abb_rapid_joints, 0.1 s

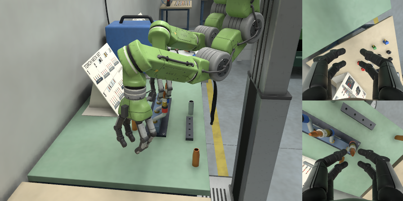R joints -51 -12 55 67 125 141 57, 332 120 186, -1 0 -100, -50 87 0, 26, tips 19 -21 146, 18 21 146, -18 21 147, -18 -21 147. L joints 44 -17 59 70 127 137 53, 370 486 201, 4 7 -100, -86 50 0, 34, tips 18 25 147, 18 -25 146, -18 -25 146, -18 25 146. Torso joints 847. Base. Camera 230 1089 652, 13 -88 -45, -99 -13 -3
T_ROB_R: MoveAbsJ [-51.5,-12.4,55.2,66.6,125.2,141.4,56.6], vmax, fine, tool0;
T_ROB_R: g_MoveTo 25.9;
T_ROB_R: Set_thumb [18.7,-20.8,146.3];
T_ROB_R: Set_index [18.4,21.0,146.3];
T_ROB_R: Set_middle [-18.4,20.6,147.0];
T_ROB_R: Set_ring [-18.4,-20.7,146.5];
T_ROB_L: MoveAbsJ [44.1,-16.8,58.6,70.2,127.0,137.1,53.4], vmax, fine, tool0;
T_ROB_L: g_MoveTo 34.4;
T_ROB_L: Set_thumb [18.3,25.2,146.6];
T_ROB_L: Set_index [18.4,-25.2,146.3];
T_ROB_L: Set_middle [-18.4,-25.0,146.3];
T_ROB_L: Set_ring [-18.4,24.8,146.4];
Set_torso [847.5];
Set_base [0.0,0.0,0.0];

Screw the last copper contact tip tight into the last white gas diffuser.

T_ROB_R: MoveAbsJ [-52.3,-13.3,57.6,64.4,126.4,139.8,41.6], vmax, fine, tool0;
T_ROB_R: g_MoveTo 25.6;
T_ROB_R: Set_index [18.4,21.7,146.4];
T_ROB_R: Set_middle [-18.4,20.7,147.0];
T_ROB_R: Set_ring [-18.4,-20.0,146.5];
T_ROB_L: Set_thumb [18.3,25.5,146.5];
T_ROB_L: Set_index [18.4,-25.1,146.3];
T_ROB_L: Set_middle [-18.4,-24.2,146.2];
T_ROB_L: Set_ring [-18.4,24.3,146.3];
Set_base [-0.1,0.0,0.0];
